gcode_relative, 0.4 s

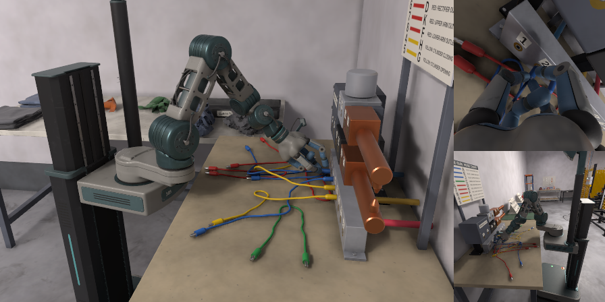R 595 254 42, 72 16 -67, 21 -98 0, 2, tips 0 -12 159, 28 0 158, 0 9 156, 23 0 98. Base. Camera 758 -962 601, -35 86 -38, 93 37 -2

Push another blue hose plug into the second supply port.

G91 G1 X-1.5 Y-0.2 Z-0.1 A0.0 B0.0 C0.0 S0.0
M100 (thumb) 0.0 10.0 -6.9
M100 (middle) 0.0 -9.0 -6.4
